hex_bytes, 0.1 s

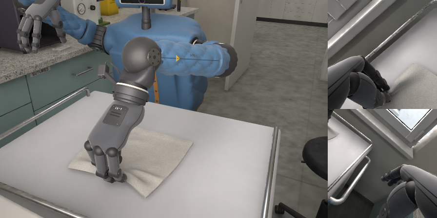R -335 216 817, 0 100 0, -46 0 -89, 96, tips 17 -13 122, 29 106 124, 6 107 125, -18 107 121. L -96 350 413, 2 100 3, 44 -3 90, 1, tips 17 -34 124, 24 -52 125, 6 -50 125, -13 -48 121. Camera 1282, 1 46 89, 100 -2 0

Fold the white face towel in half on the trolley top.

8008008008008008000008008008008008008008008008008008008007F088876A8717FB7EAFFF800800800800800800800800800800800800
